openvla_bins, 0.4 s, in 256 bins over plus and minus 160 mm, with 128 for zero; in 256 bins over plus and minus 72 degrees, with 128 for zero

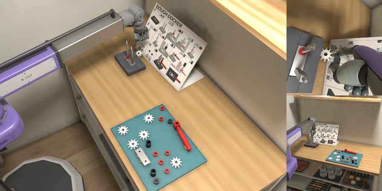R -13 -271 1562, 19 88 43, 0 -44 90, 0, tips 32 78 94, 29 110 115, 5 28 74, -8 26 70, -18 28 64. Base. Camera 1172, 0 -63 -78

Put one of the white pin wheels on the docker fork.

125 140 144 128 128 128 0 128 128 128 128 128 128 128 128 128 128 128 128 128 128 128 128 128 128
